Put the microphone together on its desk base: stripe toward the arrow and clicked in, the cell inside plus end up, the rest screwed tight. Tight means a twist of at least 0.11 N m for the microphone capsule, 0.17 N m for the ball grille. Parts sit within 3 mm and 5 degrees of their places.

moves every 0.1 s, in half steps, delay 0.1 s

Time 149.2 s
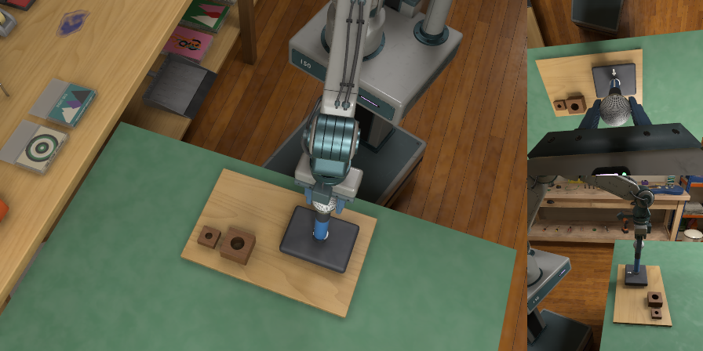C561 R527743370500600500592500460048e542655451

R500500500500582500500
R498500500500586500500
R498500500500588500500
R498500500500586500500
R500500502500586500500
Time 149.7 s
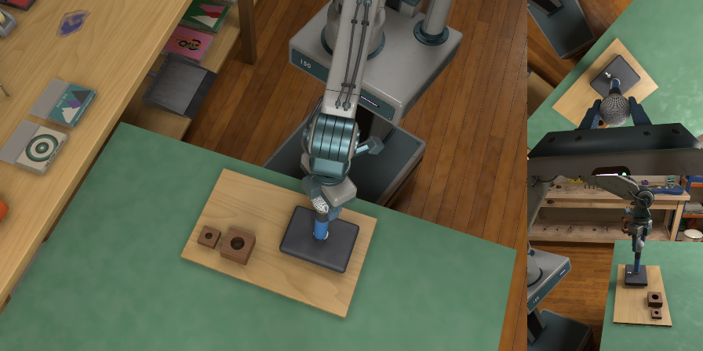C561 R527743369501600500543499410048e546655451

R500500502500586500500
R500500502502586500500
R498500500502586500500
R498500500502586500500
R498500502500586500500
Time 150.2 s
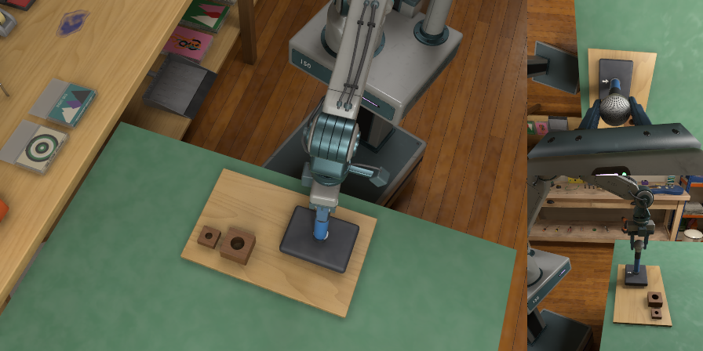C561 R526743369500600500470500404048e550656450

R500500502500586500500
R500500502500588500500
R500500500502586500500
R500500500500586500500
R500500500500586500500
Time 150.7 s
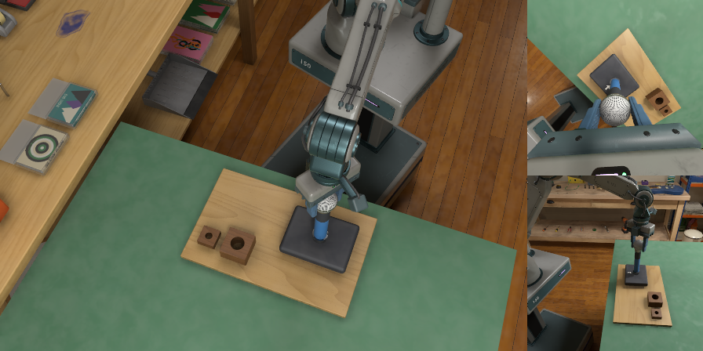C561 R526743369500600500413500450048e555657448

R500500502500586500500
R500500502500586500500
R500500502500586500500
R500500502500580500500
R500500500500550500500
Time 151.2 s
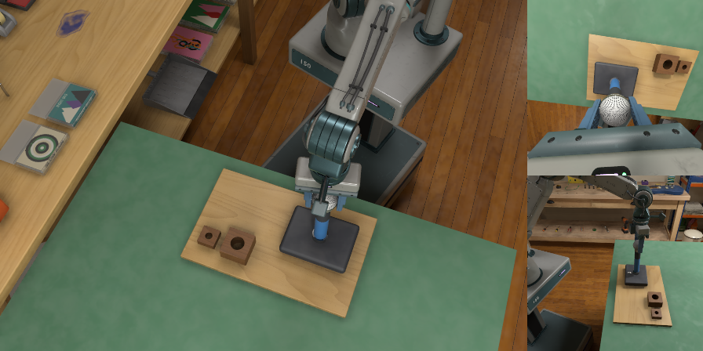C561 R526743370500600500402500522048e560658447

hold
hold
R500500500500500500500
hold
R500500500500500500525
hold
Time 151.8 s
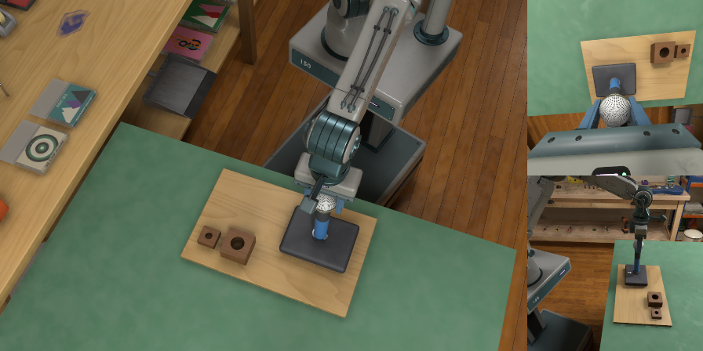C561 R526743370500600500407500537048e562659446

hold
hold
hold
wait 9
R500500500500494500500
R500500500500472500500
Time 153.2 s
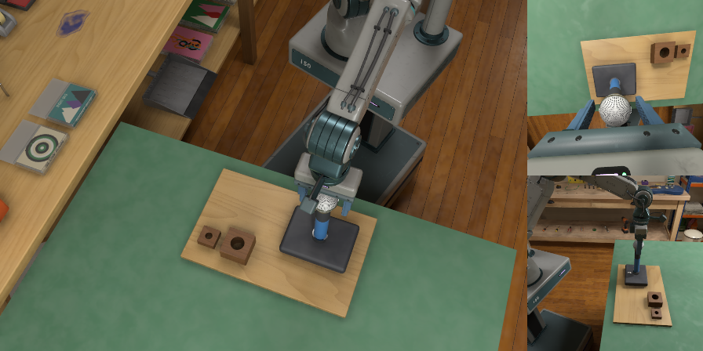C561 R526743370500600500407500536073e562659446

R500500500500448500500
R500500500500436500500
R500500500500432500500
R500500500500432500500
R500498502500434500500
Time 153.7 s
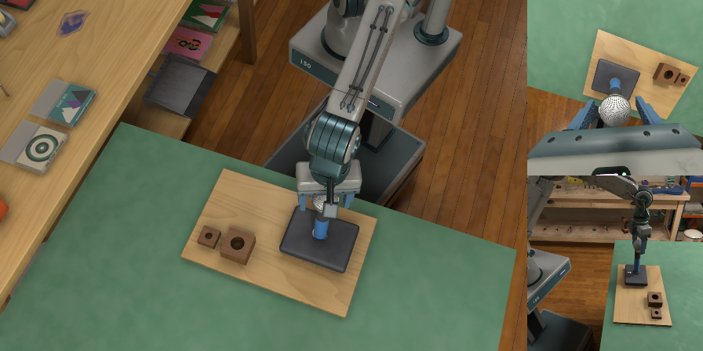C561 R526743369500600500400500490073e559658447

R500498502500434500500
R500500500500434500500
R500500500500434500500
R498500500500434500500
R500500502500432500500
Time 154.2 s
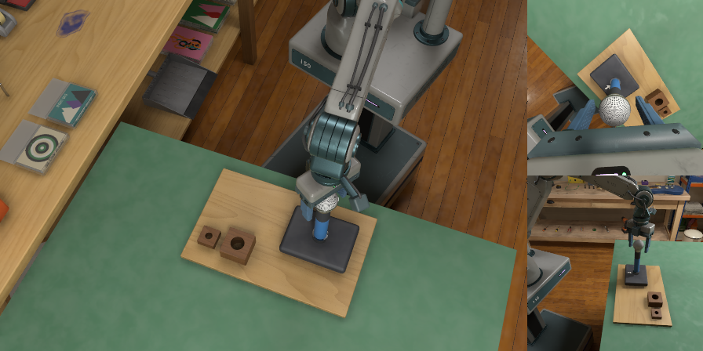C561 R526743369500600500422500438073e555657448

R500500500500432500500
R500500500500434500500
R498498500500434500500
R500500500500434500500
R500500500500434500500
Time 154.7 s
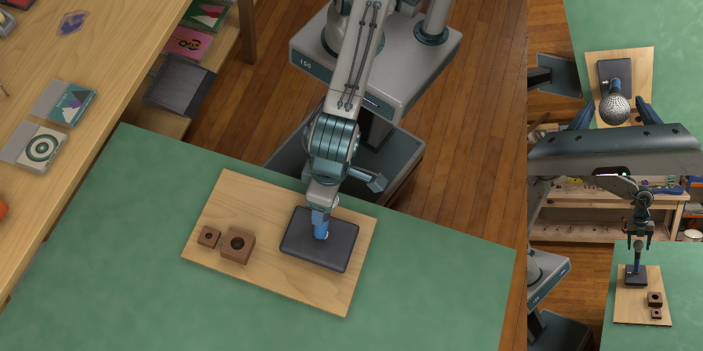C561 R526743370500600500470500405073e552656449

R500500500500434500500
R500500500500434500500
R500500500500434500500
R500500500500432500500
R500500502500432500500
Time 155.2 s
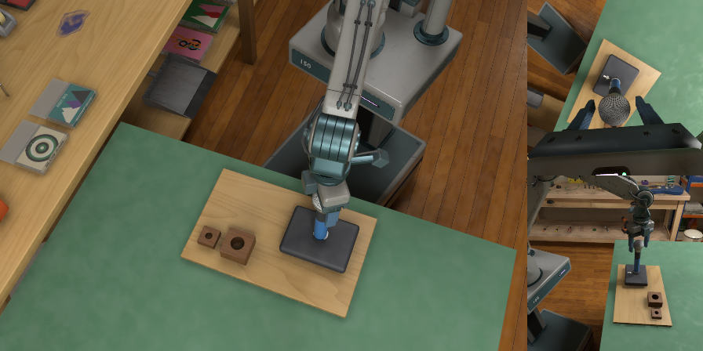C561 R526743369500600500526500404073e548656450

R500500502502434500500
R500500502502434500500
R502500500500434500500
R500500500500434500500
R500498500500434500500
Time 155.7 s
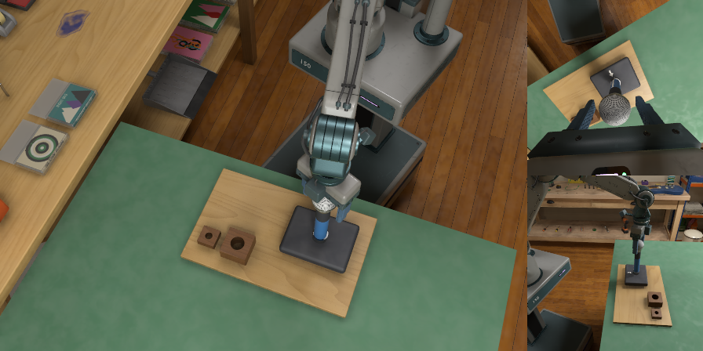C561 R526743370500600500575500434073e545655451

R498500500500438500500
R500500500500462498500
R500500500500486500500
R500500500500498500500
R500500500
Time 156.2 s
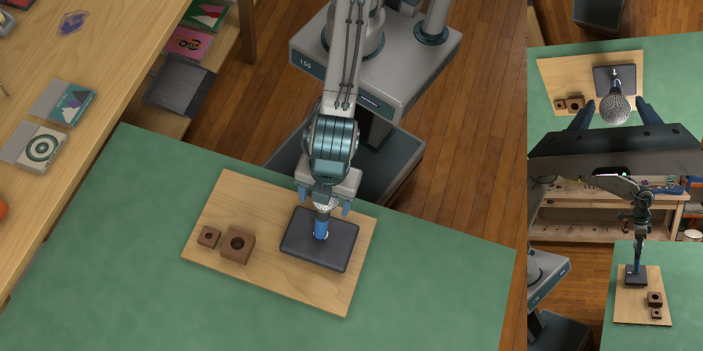C561 R526743370500600500593500464073e542655451

hold
hold
hold
R500500500500500500495
hold
R500500500500500500495
